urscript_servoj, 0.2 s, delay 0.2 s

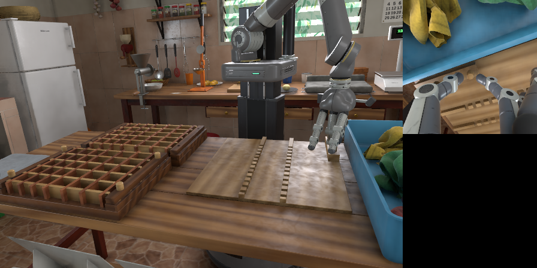R joints -79 49 -28 101 24 45 26, 363 463 80, 0 0 -100, 99 -14 0, 26, tips 0 -25 175, 30 124 157, 0 24 178, -30 122 160. Torso joints 830. Base. Camera 1355 626 418, -78 -55 -30, -56 82 -6
servoj([-1.3709, 0.8581, -0.4963, 1.7661, 0.4115, 0.7883, 0.4570])
rq_move(211)
set_thumb([0.000, -0.025, 0.175])
set_index([0.030, 0.124, 0.157])
set_middle([0.000, 0.024, 0.178])
set_ring([-0.030, 0.122, 0.160])
set_torso([0.830])
set_base([0.000, 0.000, 0.0000])

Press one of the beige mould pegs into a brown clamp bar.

servoj([-1.3568, 0.8826, -0.4777, 1.7632, 0.4347, 0.7574, 0.4529])
set_thumb([0.000, -0.026, 0.175])
set_ring([-0.030, 0.126, 0.156])
set_base([0.000, 0.000, 0.0002])
